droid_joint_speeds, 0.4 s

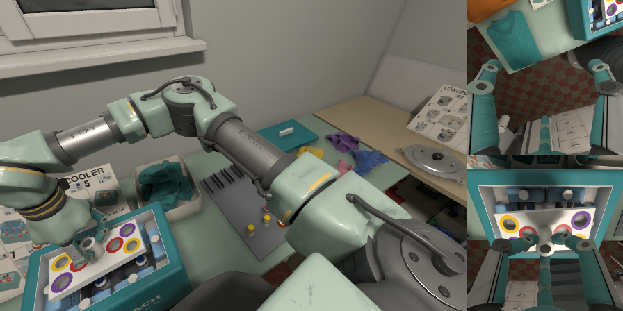R joints 97 2 -96 92 -115 101 5, 446 78 289, 0 0 -100, -61 -79 0, 24, tips 0 -20 146, 18 10 146, -17 10 146. L joints -14 133 16 86 -85 111 -119, 412 466 541, 0 0 -100, 0 -100 0, 142, tips 0 82 147, 71 -41 147, -71 -41 147. Torso joints 487. Base. Head -38 41. Camera 93 -49 731, 59 -47 -66, -62 -79 0

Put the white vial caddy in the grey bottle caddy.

[-0.11, 0.02, -0.04, -0.02, -0.06, -0.06, 0.14, 0.93, 0.000, 0.000, 0.000, 0.003, -0.002, 0.000, 0.002, 0.003, -0.002, 0.00, 0.00, 0.00, 0.00, 0.00, 0.00, 0.00, 0.00, 0.000, 0.000, 0.000, 0.000, 0.000, 0.000, 0.000, 0.000, 0.000, 0.000, 0.000, 0.000, 0.000, 0.00, 0.00]
